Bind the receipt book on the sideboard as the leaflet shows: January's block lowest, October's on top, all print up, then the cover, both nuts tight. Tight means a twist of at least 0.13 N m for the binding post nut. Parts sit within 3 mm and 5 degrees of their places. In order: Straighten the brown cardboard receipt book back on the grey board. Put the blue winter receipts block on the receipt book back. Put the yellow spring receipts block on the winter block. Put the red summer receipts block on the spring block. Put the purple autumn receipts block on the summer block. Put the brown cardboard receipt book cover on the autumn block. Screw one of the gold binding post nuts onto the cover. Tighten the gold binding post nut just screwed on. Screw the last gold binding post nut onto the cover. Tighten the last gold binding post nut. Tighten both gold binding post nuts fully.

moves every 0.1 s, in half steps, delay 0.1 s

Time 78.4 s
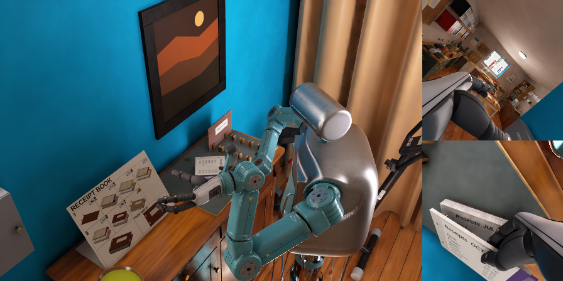C536 R504815618410493543488599492001t516537625i522553625m506552625e574767657 L468683448403500525525500597096t515512623i521394624m504394625e516754443

R500504500502498500500
R500508498504498500500
hold
R500502500502500498500
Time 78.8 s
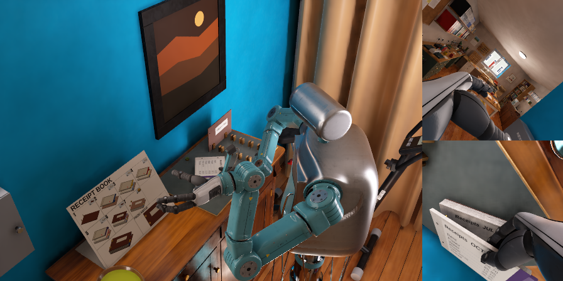C536 R504816618409492542488599493001t516537625i522553625m506552625e574767656 L468683448403500525525500597096t515512623i521394624m504394625e516754443

R500500502499498494500
R498500502495498491500
hold
hold
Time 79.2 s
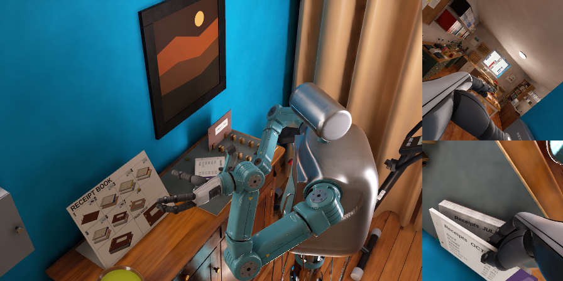C536 R504816618409497541493599491001t516537625i522553625m506552625e574766657 L468683448403500525525500597096t515512623i521394624m504394625e516754443

hold
R500498498499500494500t502523491i499490496m499490495
R500500496495498487500t500508498i500497499m499497499
R499500490490498479500t500499500i500501500m500501500
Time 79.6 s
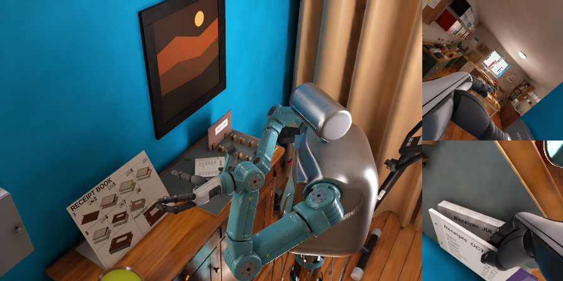C536 R503817618409502541498599490002t516536625i522553625m505553625e573765658 L468683448403500525525500597096t515512623i521394624m504394625e516754443

R498500484489496475500t500499500i500501500m501501500
R497500474487496471500t500498500i500502500m501501499
R497502466487496471500t500498500i500503500m501501499
R497502455489498475500t500496499i500506500m501505499
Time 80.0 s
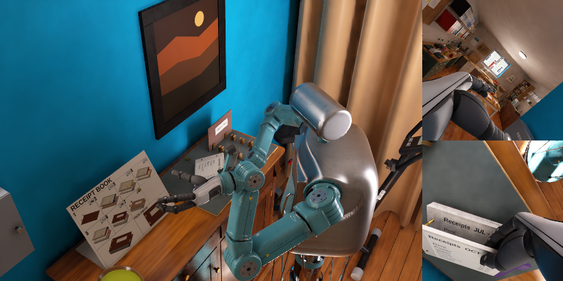C536 R503818613410524537518596481008t515533625i522556625m506557626e569762657 L468683448403500525525500597096t515512623i521394624m504394625e516754443

R497500451492498481500t500491499i500511500m500513500
R505500448495498487500t500490499i499512500m499513499
R514500445497500494500m499513498
R523500428496500496500t500497500m498510498
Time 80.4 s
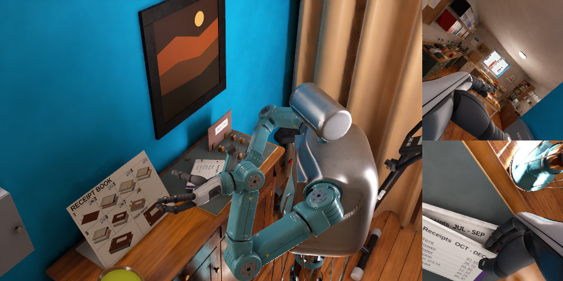C536 R504818602413535535528593477030t515524624i521568625m506570625e562765652 L468683448403500525525500597096t515512623i521394624m504394625e516754443

R527498412496500496500i500502500m498502500
R524494418495498489500m499497501e451524447
R518490438492500483500e460508460
R512486463486506480500m500497501e478500480
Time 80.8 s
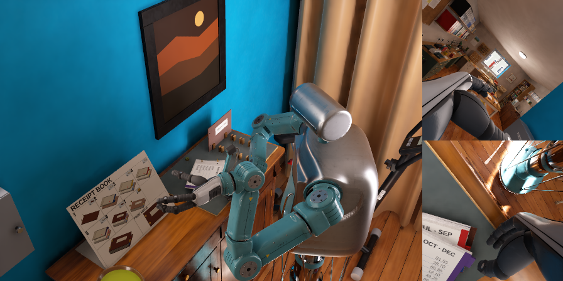C536 R509817586416543533535590474032t515523625i521570625m504571625e553770642 L468683448403500525525500597096t515512623i521394624m504394625e516754443

R510482483482512482500
R508480505478520484500m500499500
R504478521473528485500
R500476536471536487500
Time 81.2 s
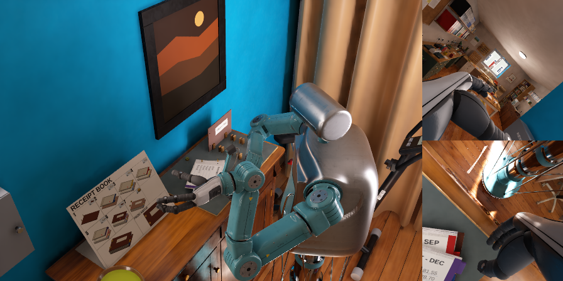C536 R511814585427558536541579454031t515524625i521570625m504570625e554768644 L468683448403500525525500597096t515512623i521394624m504394625e516754443

R501474548469540489500
R502474561467544491500
R501472570465548492500
R500470582462554494500
